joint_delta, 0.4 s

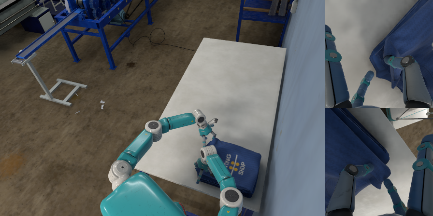R joints 88 -4 -80 47 -86 73 129, 453 136 99, -5 16 -99, -44 88 16, 32, tips 0 -23 123, 92 0 112, 0 23 123, -96 0 108. L joints 72 39 -68 48 -84 66 -46, 645 253 104, 18 -29 -94, 41 -85 34, 33, tips 0 23 123, 97 0 108, 0 -23 123, -96 0 108. Torso joints 474. Base. Camera -72 -335 1425, 38 56 -74, 76 -65 -11

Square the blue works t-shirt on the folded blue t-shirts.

R500500500500500500500501t500500500i504500496m500500500r500500500 L495522498518502511499501t500501500i499500500m500500500r500500500 B500500500
